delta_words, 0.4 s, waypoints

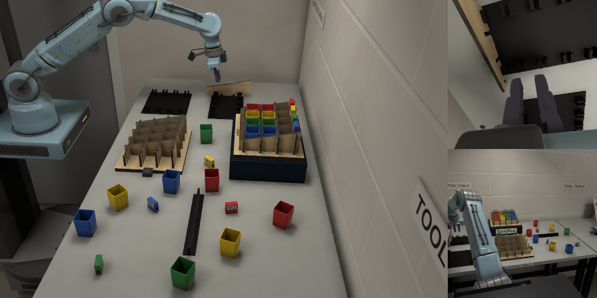R -8 625 1447, 17 99 -1, -6 0 -100, 15. Base. Camera 731, 1 55 83, 100 -2 0

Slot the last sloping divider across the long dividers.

R right 38 down 26 away 53 tipaway 0 close 1 B500500500
